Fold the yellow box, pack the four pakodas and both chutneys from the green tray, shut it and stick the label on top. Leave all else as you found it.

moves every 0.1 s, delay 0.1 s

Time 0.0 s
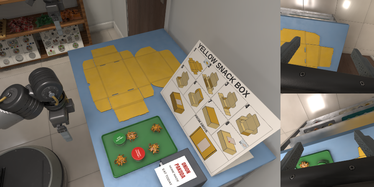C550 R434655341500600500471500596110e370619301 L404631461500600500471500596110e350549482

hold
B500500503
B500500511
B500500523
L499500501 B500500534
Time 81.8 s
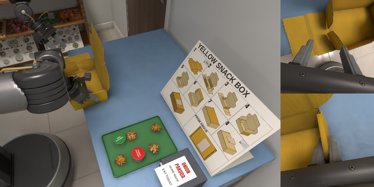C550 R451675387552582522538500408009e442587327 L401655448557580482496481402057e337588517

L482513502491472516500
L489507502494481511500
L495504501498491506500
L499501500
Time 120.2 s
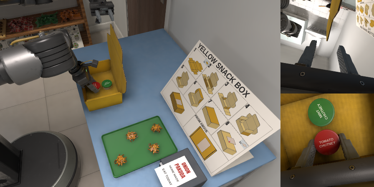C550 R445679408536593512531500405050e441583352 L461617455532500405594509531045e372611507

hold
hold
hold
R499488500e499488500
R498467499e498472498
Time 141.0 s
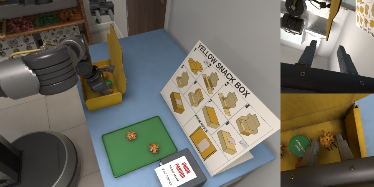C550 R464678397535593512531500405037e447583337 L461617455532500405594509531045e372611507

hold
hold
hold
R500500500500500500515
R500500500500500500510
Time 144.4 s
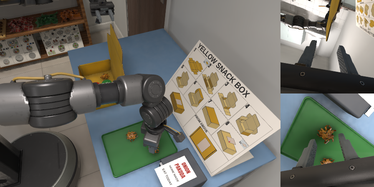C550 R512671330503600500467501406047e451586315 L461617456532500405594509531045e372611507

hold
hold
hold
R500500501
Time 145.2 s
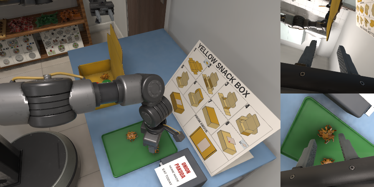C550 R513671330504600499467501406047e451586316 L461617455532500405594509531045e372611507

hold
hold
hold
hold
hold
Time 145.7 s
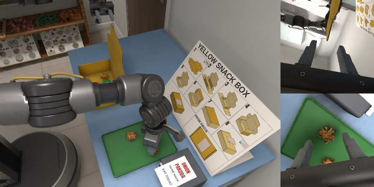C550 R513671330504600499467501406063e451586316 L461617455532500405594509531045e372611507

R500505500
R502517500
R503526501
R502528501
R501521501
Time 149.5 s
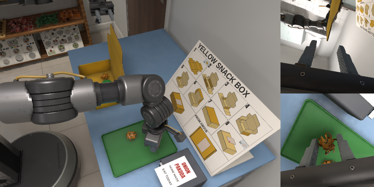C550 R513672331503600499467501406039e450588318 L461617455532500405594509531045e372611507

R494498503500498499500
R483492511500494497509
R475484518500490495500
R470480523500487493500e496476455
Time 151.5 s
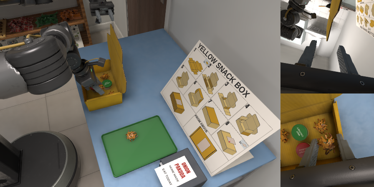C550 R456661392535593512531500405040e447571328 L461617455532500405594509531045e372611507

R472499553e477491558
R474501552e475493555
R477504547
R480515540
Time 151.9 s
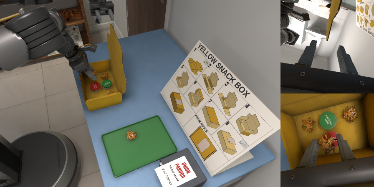C550 R445661413535593512531500405040e438567352 L461617456532500405595509531045e372611507

R486529529
R493540517e494538520
R499545507e499537509
R501538501e500530505
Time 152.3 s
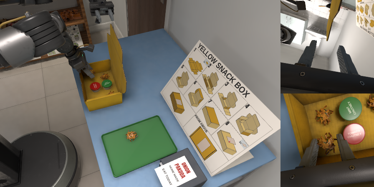C550 R440673423535593512531500405040e432576365 L461617456532500405594509531045e372611507

R502520499e501517501
R500506499e501506499
hold
hold
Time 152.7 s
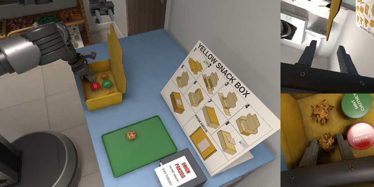C550 R441681423535593512531500405040e432585366 L461617455532500405594509531045e372611507

hold
hold
hold
R500499499
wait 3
R500500500500500500514
R500500500500500500510
hold
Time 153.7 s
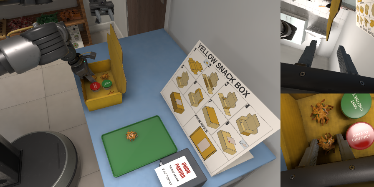C550 R441680423535593512531500405040e433584366 L461617455532500405594509531045e372611507

hold
R499490499
R497469498
R498453495
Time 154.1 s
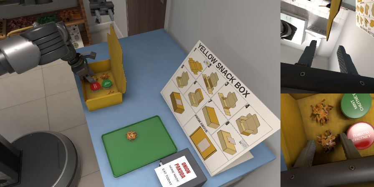C550 R440680423535593512532500405050e433584365 L461617455532500405594509531045e372611507

R500452490500501500500
R506462482500503500500
R514476471500507500500e507474479
R521488462500509500500e509475473
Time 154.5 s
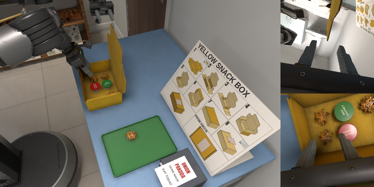C550 R441662419535593512530501405050e434571360 L461617455532500405595509531045e372611507

R524495454499511501500e512482468
R526498449500511501500e516491461
R526499447500511501500
R527499448500511500500
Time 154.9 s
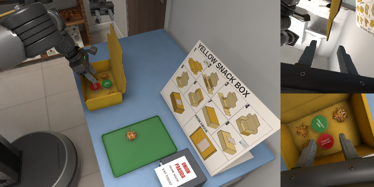C550 R451659400536593506515501401050e441564343 L461617456532500405594509531045e372611507

R526499449499512500500
R526499449499512500500
R526500450500511501500
R527501449500511501500
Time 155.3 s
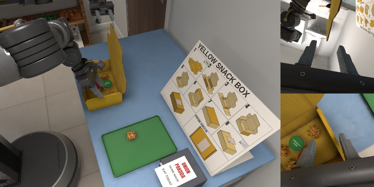C550 R460659383537593501501501400050e445564331 L461617455532500405594509531045e372611507

R528501449500511501500e504498458
R528501452500511502500e502499462
R526502460502512506500
R524505467503513511500
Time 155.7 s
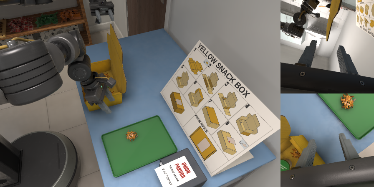C550 R472659363535594496486501401050e447563314 L461617455532500405594509531045e372611507

R525507471504514513500
R526509473504514514500
R526510475505514513500
R523514478505512512500
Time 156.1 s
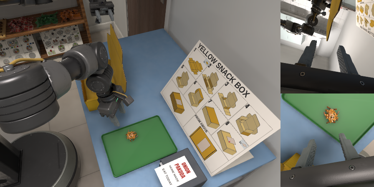C550 R482662351518598495468501405050e448568303 L461617455532500405594509532045e372611507

R519523482503509509500
R512525488502506506500
R506516495
R502504499
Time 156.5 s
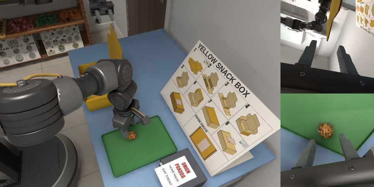C550 R489670344504600499456500410050e450576302 L461617455532500405594509532045e372611507

hold
hold
R500500500500500500514
hold
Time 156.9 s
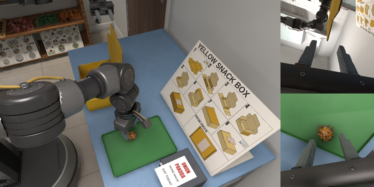C550 R490671343504600499455501411050e450577302 L461617455532500405594509531045e372611507

hold
hold
R499501500
R501511502
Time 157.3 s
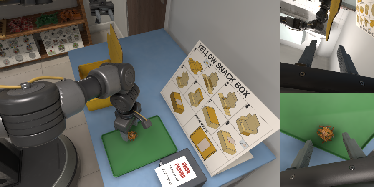C550 R490671343503600499455501411064e450577302 L461617455532500405594509531045e372611507

R502523504
R503528504
R501525502
R500515501
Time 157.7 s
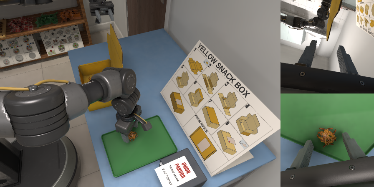C550 R490678345503600499455500411064e450582305 L461617455532500405594509531045e372611507

hold
hold
hold
hold
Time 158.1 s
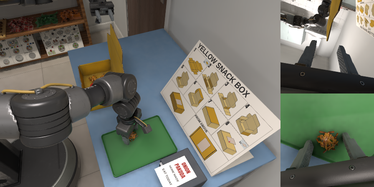C550 R490682345503600499455501411064e451584305 L461617455532500405594509531045e372611507

R501500500500500500497
R500500500500500500496
R500500500500500500508
R499500500500500500497
hold
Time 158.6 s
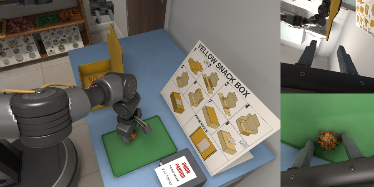C550 R491682345503600499455501411061e451584305 L461617455532500405594509531045e372611507

hold
R500499500500500500497
hold
R500499500500500500497
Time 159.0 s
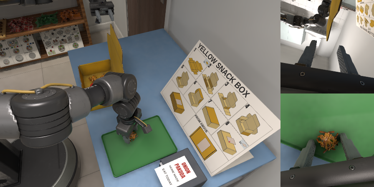C550 R490682345503600499455501411054e451584305 L461617455532500405594509531045e372611507

R500500500
R500500500500500500497
hold
R500500500500500500497
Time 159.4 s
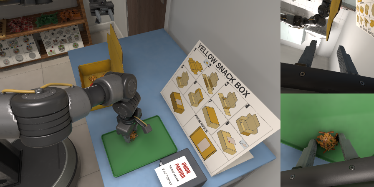C550 R490681345503600499455501411048e451584305 L461617455532500405594509531045e372611507

hold
R500500499500500500497
hold
hold
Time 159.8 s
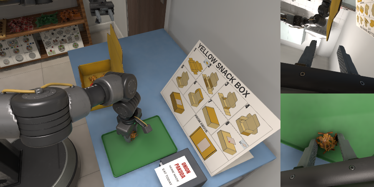C550 R491682345503600499455501411044e451584305 L461617455532500405594509531045e372611507

hold
R500500500500500500497
R500500500500500500496
hold
hold
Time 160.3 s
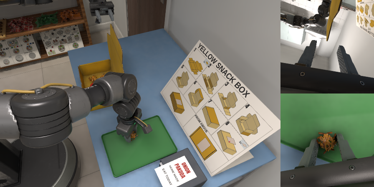C550 R491682345503600499455501411040e451584305 L461617455532500405594509531045e372611507

R500490500
R500481500
R500474500500500500497
R499476500500500500496
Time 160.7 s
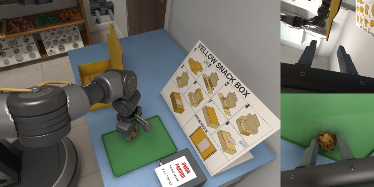C550 R491676345503600499455501411039e450581304 L461617455532500405594509531045e372611507

R500484500500500500508
hold
R500500499500500500508
hold
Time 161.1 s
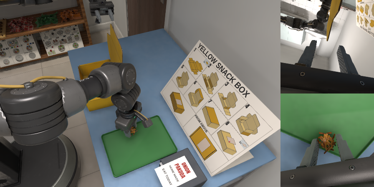C550 R491672345503600499455501411037e450578304 L461617455532500405594509531045e372611507

R500500500500500500500
R500499500
hold
hold
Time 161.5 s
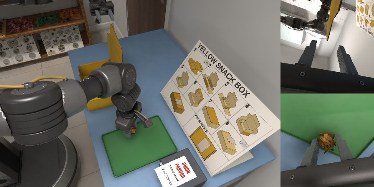C550 R491672345503600499455501411037e450578304 L461617455532500405594509531045e372611507

R487491511500493497500
R474483522499485493500
R468478527499481491500
R471480524499480491500
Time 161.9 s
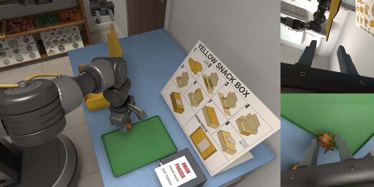C550 R483667351511599499470503405037e449573302 L461617455532500405595509531045e372611507

R480486518499481492500
R488493512499481492500
R491496509499481492500
R492496509500480491500
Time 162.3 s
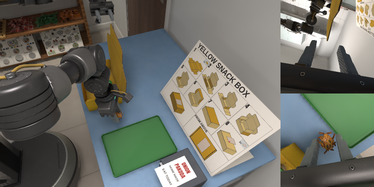C550 R477663356521598502492503400037e449570302 L461617455532500405594509531045e372611507

R491496510500480491500e498493498
R491497511500481491500
R490497514499482492500
R487497518499484493500
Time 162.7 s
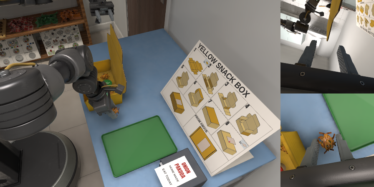C550 R473661361533594509522502403037e448567301 L461617455532500405594509531045e372611507

R479497528499489495500
R472498537
R466499545
R465499548e496495555
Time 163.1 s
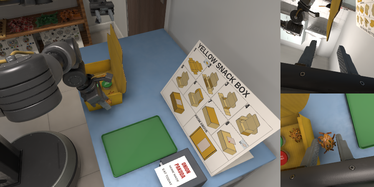C550 R465661372536593512532500405037e448566309 L461617455532500405595509531045e372611507

R465501548e493496557
R469505543e492502552
R478521531e495516541
R489537519e500529526
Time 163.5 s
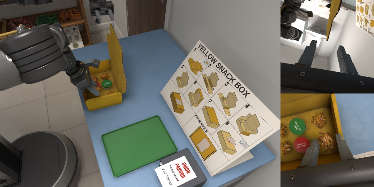C550 R452662390536593512531500405037e445565331 L461617456532500405594509531045e372611507

R498546507e503536514
R502543502e503533507
R502528499
hold
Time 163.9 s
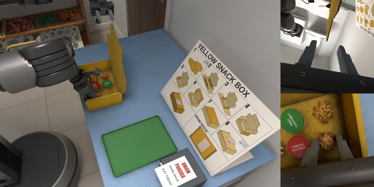C550 R451679393535593512531500405037e446578339 L461617455532500405594509531045e372611507

hold
hold
R500500500
R500500500500500500514
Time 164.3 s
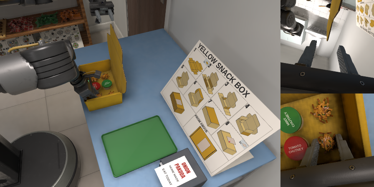C550 R451680393536593512531500405037e446580339 L461617455532500405594509531045e372611507

R500500500500500500510
hold
hold
R499488499
